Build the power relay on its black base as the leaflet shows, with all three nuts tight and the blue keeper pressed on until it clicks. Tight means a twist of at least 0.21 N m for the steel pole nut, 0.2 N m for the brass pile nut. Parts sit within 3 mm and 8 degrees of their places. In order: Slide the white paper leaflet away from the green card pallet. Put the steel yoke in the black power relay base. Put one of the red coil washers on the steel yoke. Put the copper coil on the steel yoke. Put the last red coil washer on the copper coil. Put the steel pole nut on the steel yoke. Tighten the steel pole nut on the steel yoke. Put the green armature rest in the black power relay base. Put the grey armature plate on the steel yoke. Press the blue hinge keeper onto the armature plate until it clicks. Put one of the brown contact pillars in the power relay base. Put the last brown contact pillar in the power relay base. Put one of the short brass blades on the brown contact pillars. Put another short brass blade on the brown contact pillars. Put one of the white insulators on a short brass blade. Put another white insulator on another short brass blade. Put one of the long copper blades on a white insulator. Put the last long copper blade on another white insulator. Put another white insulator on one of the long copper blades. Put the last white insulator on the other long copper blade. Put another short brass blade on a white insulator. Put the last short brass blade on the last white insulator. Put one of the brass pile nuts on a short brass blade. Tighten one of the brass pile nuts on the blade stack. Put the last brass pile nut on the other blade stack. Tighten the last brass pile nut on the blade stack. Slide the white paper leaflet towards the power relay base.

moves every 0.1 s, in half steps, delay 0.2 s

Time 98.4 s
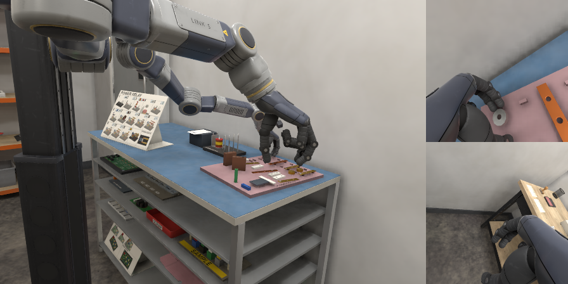C514 R537542393501600500600499500049t515514625i524579626m506578625r490540566l479540560e461481332 L572598585499600499429499430043t514492624i523434624m506434624r490459558l479460553e478534551

L499506506i500501500r500499498l500499499
Ll500499499
Lr500499499
Lr499499499
hold
hold
Lr500499500
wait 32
L497502507502502496500t502478498i500503499m500503499
L498498508t503470495i499507498m500506498
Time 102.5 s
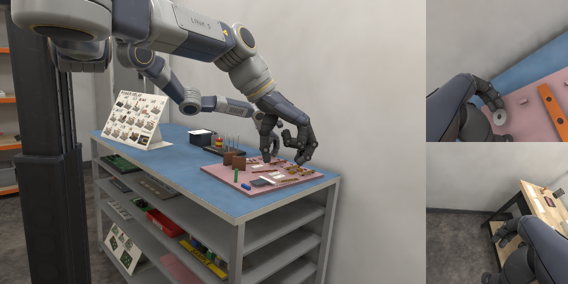C514 R537542393501600500600499500049t515514625i524579626m506578625r490540566l479540560e461481332 L572598585499600499429499430041t514491624i523435624m506435623r490457556l478458551e477534551

L499496513
L501496516t502472496i499503499
Lt499488500i501487503m500488504r500503510l501503509
Lt498486500
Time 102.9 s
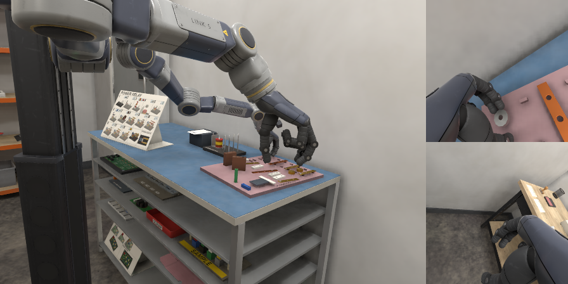C514 R537542393501600500600499499049t515514625i524579626m506578625r490540566l479540560e461481332 L571598586499600499428499431034t516489624i522441622m506440621r490457556l478458551e476535552

L503496512t498484499m500489503
Lt498480498r500500502l500500502
Lt498476498r500500501
Lt498474497
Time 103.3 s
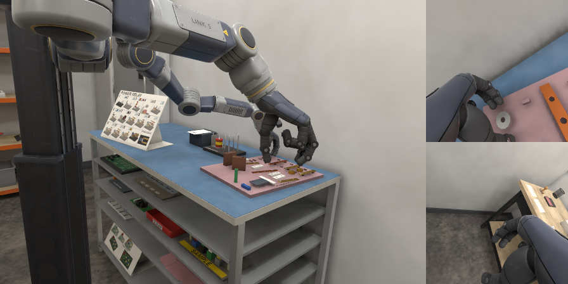C514 R537542393501600500600499500049t515514625i524579626m506578625r490540566l479540560e461481332 L572597586500600499428499430049t516492625i523428626m506428625r490460566l479461560e476535552

Lt498472496
Lt497470495
Lt497468495
Lt498466494
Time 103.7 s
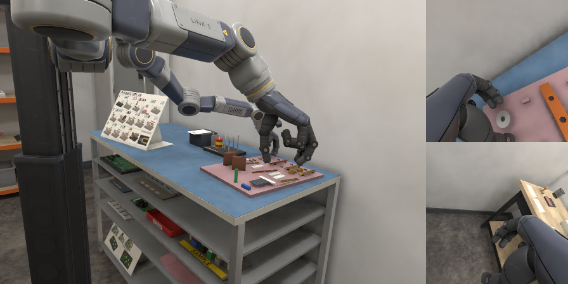C514 R537542393501600500600499499049t515514625i524579626m506578625r490540566l479540560e461481332 L572597586500600499428499430048t516490625i523428626m506428625r490460566l478461559e476535552

Lt498465493
L502496515t498464492
L504492514t499462491
L505488516t499461490
L506484513502500496500
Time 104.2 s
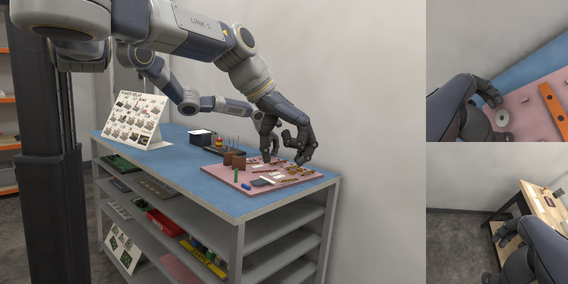C514 R537542393501600500600499500049t515514625i524579626m506578625r490540566l479540560e461481332 L571597586499600499428499430045t514487625i523428626m506428625r490460566l478461559e476535552

Lt503488496
Lt501518506
L496494498t501525508
Lt501521505
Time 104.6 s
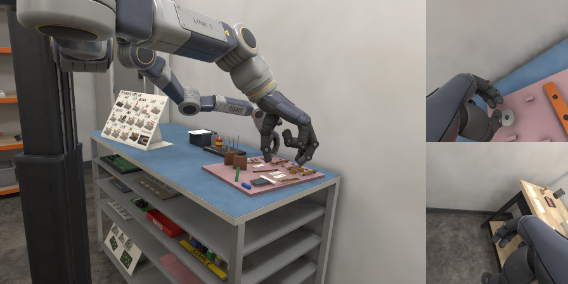C514 R538542394500600499600500500049t515514625i524579626m506578625r490540566l479540560e461481332 L572596588500600500428500430011t514454617i523428626m506428625r490460566l478461559e476535552

hold
L499498498500484500500t500506500i500498500m500498500
L500498496500444500500e542498461
L499498491500420500500
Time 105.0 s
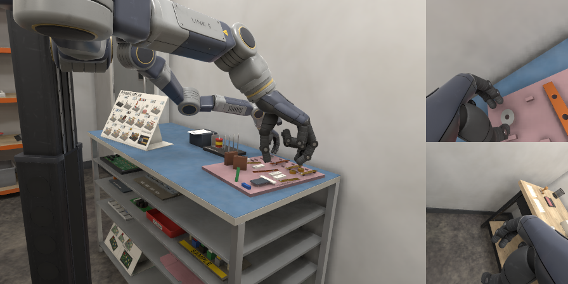C514 R537542393501600500600499499049t515514625i524579626m506578625r490540566l479540560e461481332 L572595588501600500430500429035t515478624i523428626m506428625r490460566l478461559e477534552

L498500489502446499500
L497496495503482501500
hold
L497498502500500500500
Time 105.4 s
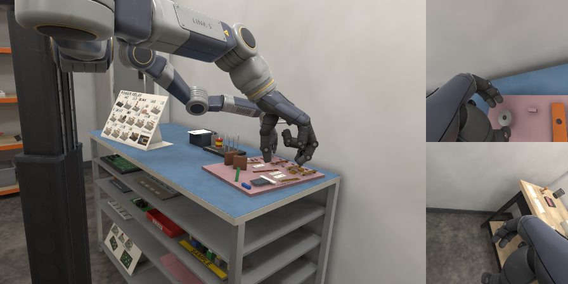C514 R538542393500600500600500500049t515514625i524579626m506578625r490540566l479540560e461481332 L573595586501600501464501407039t515480624i523426626m506426625r490460566l478461559e485532545

hold
hold
hold
L496500498
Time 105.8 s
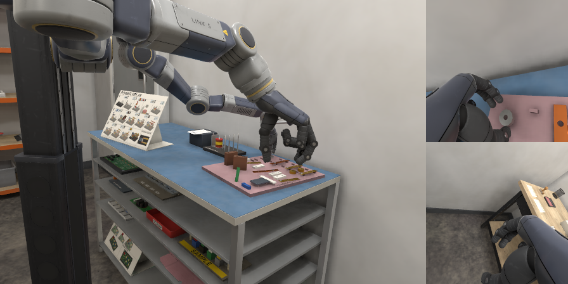C514 R537542394501600500600499500049t515514625i524579626m506578625r490540566l479540560e461481332 L572595587501600501464501407039t515480624i523426626m506426625r490460566l478461559e485532545

L495502496
L495508496498500501500
L498510497
L497510499
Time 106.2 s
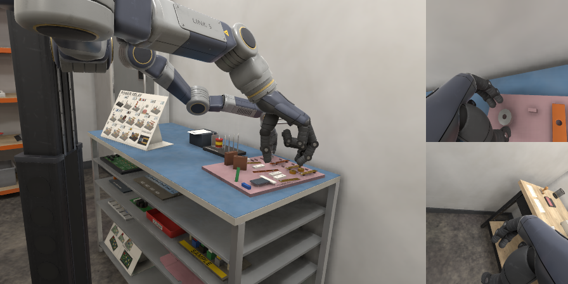C514 R537542394501600500600499500049t515514625i524579626m506578625r490540566l479540560e461481332 L572596586500600500464500407039t515480624i523426626m506426625r490460566l478461559e485532544

L496510500
L497506499
L497502499
hold
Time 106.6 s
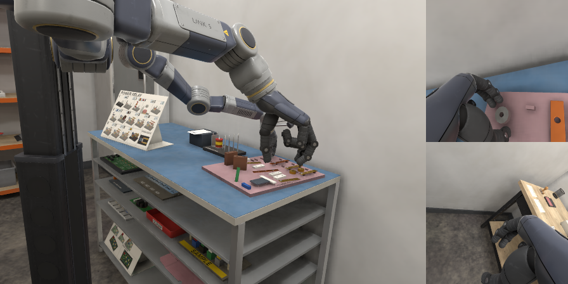C514 R537542394501600500600499500049t515514625i524579626m506578625r490540566l479540560e461481332 L572598586500600500464500407039t515480624i523426626m506426625r490460566l478461559e486532544

hold
hold
hold
L494498499
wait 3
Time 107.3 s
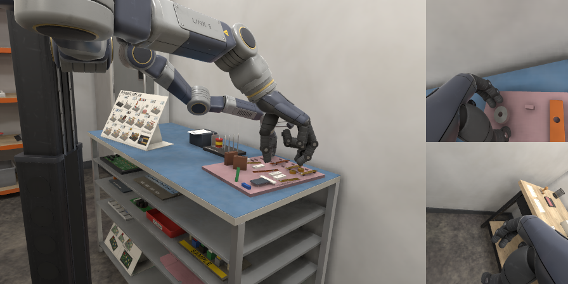C514 R537542394501600500600499500049t515514625i524579626m506578625r490540566l479540560e461481332 L572599586500600500464500407039t515480624i523426626m506426625r490460566l478461559e485533544

Lt500495500i500506500m500505500
hold
Lm500505500
Lt500497500i500506500m500505500
Lt500497500i500506500m500505500
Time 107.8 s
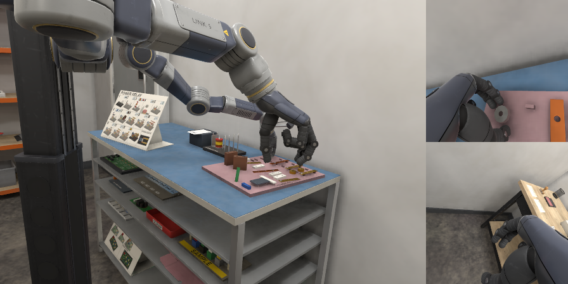C514 R537542394501600500600499500049t515514625i524579626m506578625r490540566l479540560e461481332 L572599586500600500464500407031t515476624i523431626m506430625r490460566l478461559e485533544

Li500506500m500505500
Lt500497500i500506500m500505500
Lt500501500i500501499m500505500
Li500500499m500505500
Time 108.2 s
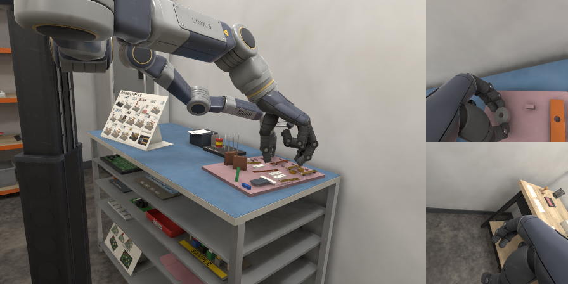C514 R537542394501600500600499500049t515514625i524579626m506578625r490540566l479540560e461481332 L572599586500600500464500407023t515474624i524436626m506436625r490460566l478461559e485533544

Lm500505500
L497496499t500496500i500502500m500501500
L497476499t501491498i499505499m500501498r500500498l500500499
L496452500r500500497l501500497
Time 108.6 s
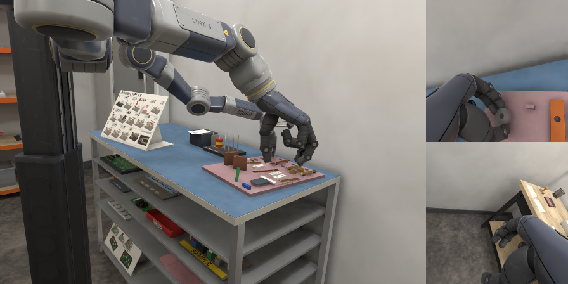C514 R537542394501600500600499500049t515514625i524579626m506578625r490540566l479540560e461481332 L572599586500600500464500407022t515476624i524437625m506441626r490460566l478461559e485533544

L490428504t501492498m500502498
L483414506500498500500t501492498i499506498m500503499r500500497l501499497
L469412515t501490498i499507498m500504499r500500497l501499497
L456420524499496503500t501489498
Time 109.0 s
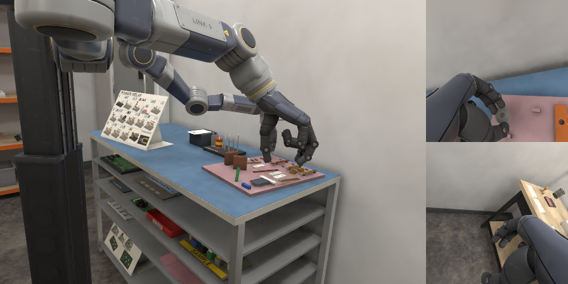C514 R537542394501600500600499500049t515514625i524579626m506578625r490540566l479540560e461481332 L570584587501600500465500406019t515473624i523437625m506440624r490460563l479461556e482533548

L441438533t501487497i499508498m500504499r500500497l500500498
L429456541500496500500l500500498e449512532
L419476544500496500500t501486496i499510497m499506498r500499497l500500498
L415488542500496500500l500499498
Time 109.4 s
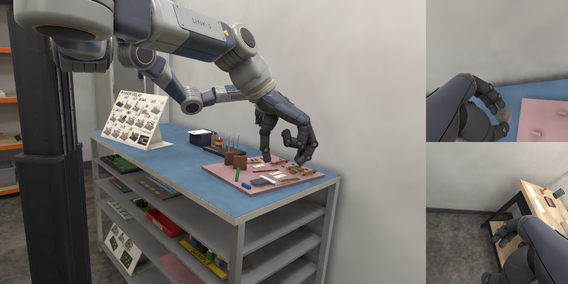C514 R537542394501600500600499500049t515514625i524579626m506578625r490540566l479540560e461481332 L558570594500600500468500405018t515472624i524437626m507440625r490460560l479460554e472535555

L415496542r500499498
L415498542498496501500
L415500542498496501500
L415502542500496500500m500505498r500499499l500499499e443518503
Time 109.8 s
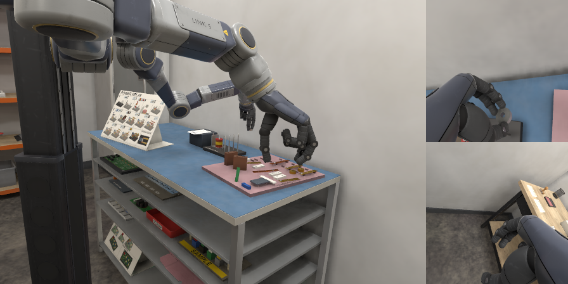C514 R537542394501600500600499500049t515514625i524579626m506578625r490540566l479540560e461481332 L542569603500600500470500405018t514472624i524438625m506441625r490459557l479459552e459541558

L413506546500496500500
L413512546t501496499i500502500m500503499
L423524542500498500500t499508504i501496503m501499502r500501509l501503509
L435534536500496500500t499507504i501498503m501500503l501503509
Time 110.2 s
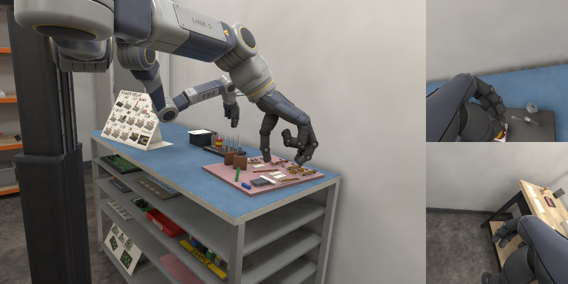C514 R537542394501600500600499500049t515514625i524579626m506578625r490540566l479540560e461481332 L523570613500600500472500404000t516459620i523447623m506446623r490458557l478458551e446546557

L457538522t499504503i501500502m501501502
L478532510t500497501i500505500m500504501
L492518503t500495501i500506500
Lt500495500
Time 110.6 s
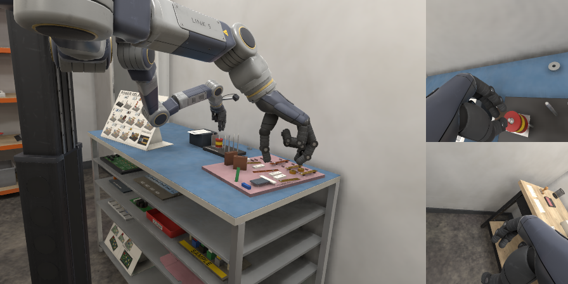C514 R537542394501600500600499500049t515514625i524579626m506578625r490540566l479540560e461481332 L512577620500600499474499403004t515465624i524445626m507447625r490459565l479461559e440549554

Lt500494500
Lt500494498i499503498m500502498
Lt501491497i499504498m499504498r500500498l500499498
Lt501489496i498505498m499506497r500500497l500500497
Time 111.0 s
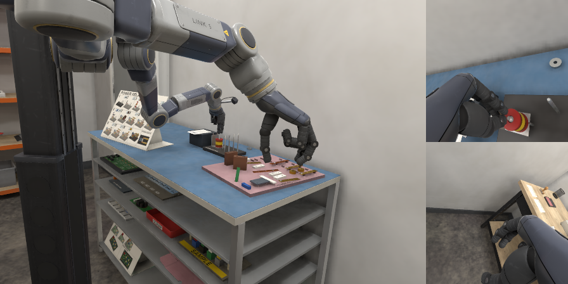C514 R537542394501600500600499500049t515514625i524579626m506578625r490540566l479540560e461481332 L511579620500600500474500403000t515460625i524449626m506449626r490459566l479461560e440550554

L499496498t501487495i498506498m499506497r500500498l501500498
L513484501500498500500t501495497i499500499m500499498
L528466506500496500500t500510500i501487501m501487500r500500502l500500502e522474526
L543448508502494499500t500520501i501479501m500483501e535462537
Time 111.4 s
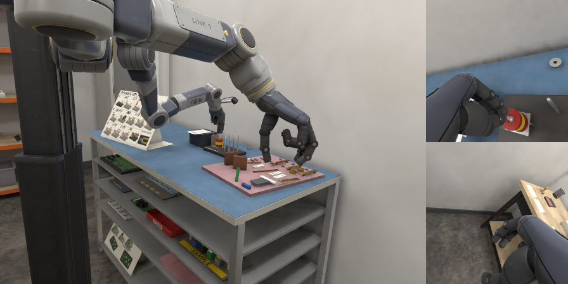C514 R537542394501600500600499500049t515514625i524579626m506578625r490540566l479540560e461481332 L512578620500600500474500403000t515457624i523450625m506451625r490459563l479461557e441549554

L556436509501490497500t500520502i501484501m500483501
L564426511500486496500t500514501i500488500m500488501r500500501
L567422512500486496500i499495499
L571420514500486496500
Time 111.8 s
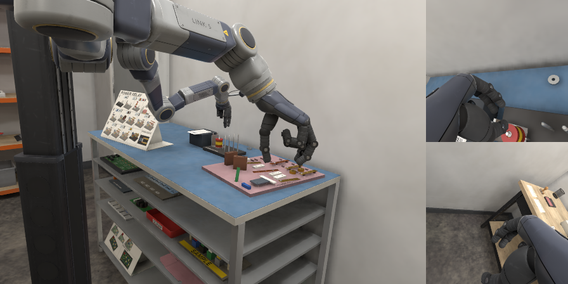C514 R537542394501600500600499500049t515514625i524579626m506578625r490540566l479540560e461481332 L523567622501600500481500402027t515475625i524432626m506433625r490459565l479461559e452539562

L571422514501486497500
L567432512501488497500
L558442508501490497500
L542456506
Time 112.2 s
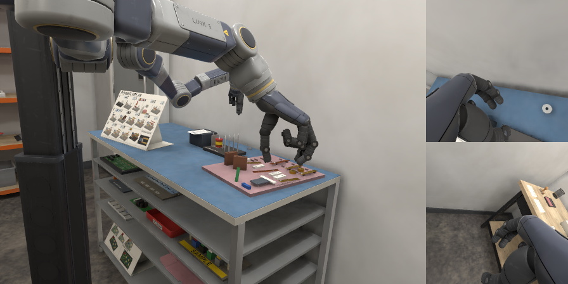C514 R537542394501600500600499500049t515514625i524579626m506578625r490540566l479540560e461481332 L539550625504600500491500400035t515478625i523428625m506429626r490459566l479461559e469522566

L525468503502496499500
L512482500
hold
hold
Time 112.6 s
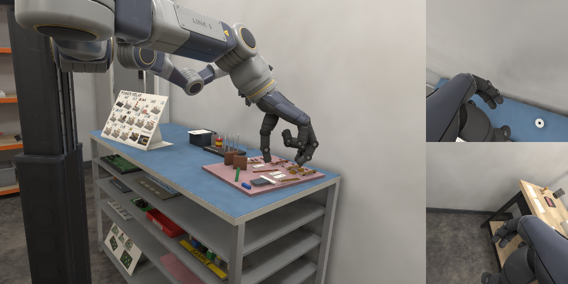C514 R538542394501600500600499500049t515514625i524579626m506578625r490540566l479540560e461481332 L548541626505600500496500400035t515478625i523428625m506429626r490459566l479461559e477513565

hold
R499506498 L497506499
R499516498e503516501 L497514499e498510504
R497526499e503528501 L496524498e498522504
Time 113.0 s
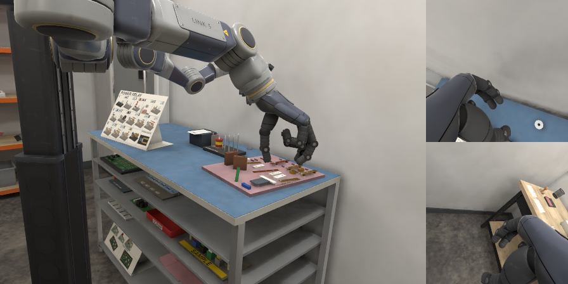C514 R537542394501600499600499500049t515514625i524579626m506578625r490540566l479540560e461481332 L548542627505600500496500400035t515478625i523428625m506429626r490459566l479461559e477514565

R497534499e503538501 L496534498e502534499
R497542499e503542501 L499542498e502540496
R497550499e503548501 L499550498e503544498
R497546499e503548501 L497546499e502544499
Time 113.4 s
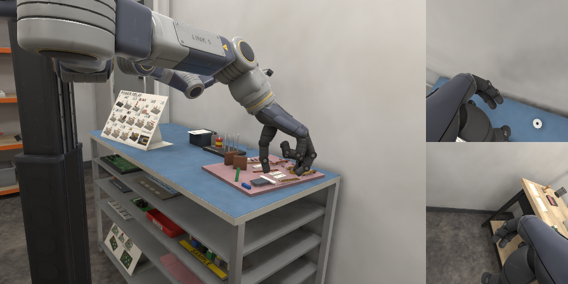C514 R537550394501600499600499499049t515514625i524579626m506578625r490540566l479540560e461489332 L548550627505600500496500400035t515478625i523428625m506429626r490459566l479461559e476521565

R499544498e503546501 L497542499e502542499
R499540498e503542501 L496540498e502540499
R497536499e503538501 L496536498e503538498
R497534499e503536501 L497532499e503534498
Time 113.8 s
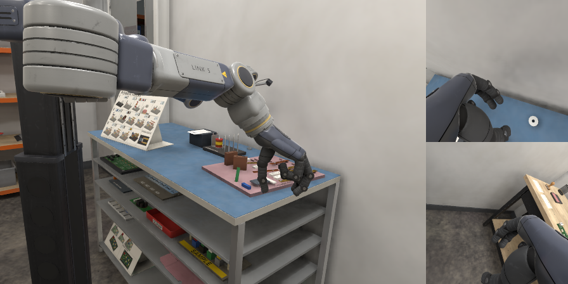C514 R538561394501600500600499500049t515514625i524579626m506578625r490540566l479540560e461499332 L548560626505600500496500400035t515478625i523428625m506429626r490459566l479461559e476531565

R497534499e503536501 L499532498e504532500
R499538498e503540501 L499536498e502536499
R499538498e503540501 L499536498e502538499
R497540499e503542501 L497540499e502540499
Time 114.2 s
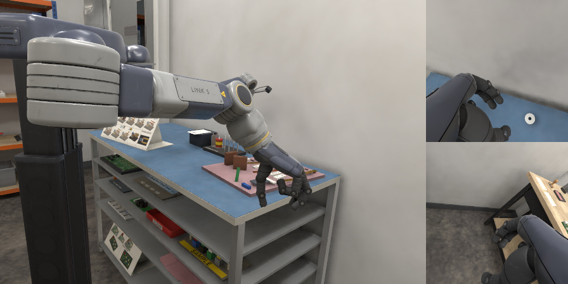C514 R537569394501600500600499500049t515514625i524579626m506578625r490540566l479540560e461508332 L548569627505600500496500400035t515478625i523428625m506429626r490459566l479461559e476539565

R497540499e503542501 L496540498e502540499
R496536498e501538502 L496534498e503538498
R498536497e501538502 L497534499e503536498
R499536498e503538501 L499534498e503534498
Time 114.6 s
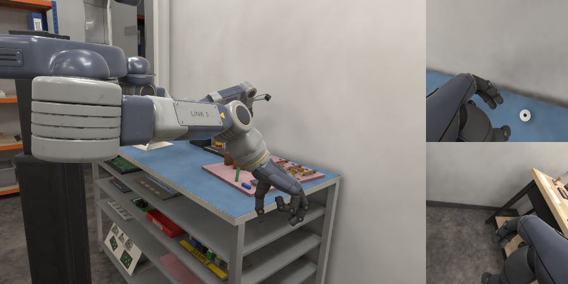C514 R537578394501600500600499500049t515514625i524579626m506578625r490540566l479540560e461516332 L548577627505600500496500400035t515478625i523428625m506429626r490459566l479461559e476548565

R497536499e503538501 L499534498e502534499
R497536499e503538501 L499536498e502536499
R497536499e503538501 L497536499e502538499
R499530498e501534502 L497530499e503536501
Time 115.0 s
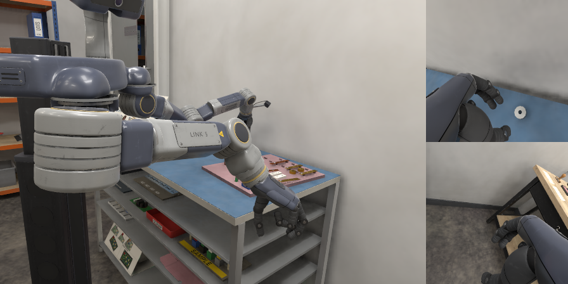C514 R537586394501600500600499500049t515514625i524579626m506578625r490540566l479540560e461525332 L548586626505600500496500400035t515478625i523428625m506429626r490459566l479461559e476557565

R499520498e501526502 L497518499e503526501
R497510499 L496508498
R497502499
hold
